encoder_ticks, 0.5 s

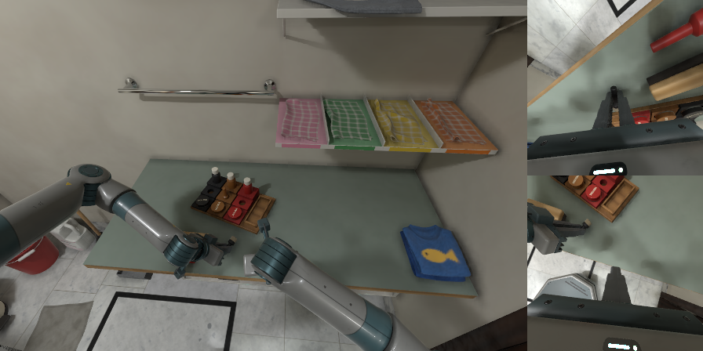R joints 50 49 -59 140 54 -95 52, 487 -191 147, 34 16 -93, 42 -91 0, 0. L joints 72 20 -111 116 27 -78 -81, 555 4 17, 54 -13 -83, 22 98 0, 12. Torso joints 721. Base. Camera 194 -301 834, 66 26 -71, 35 -94 -3
2613,2606,1382,3635,2664,969,2642,0,2862,2274,790,3373,2351,1160,1128,12,721,0,0,2048

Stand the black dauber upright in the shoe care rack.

2613,2606,1382,3636,2664,968,2642,0,2889,2288,812,3405,2388,1145,1131,0,721,0,0,2048
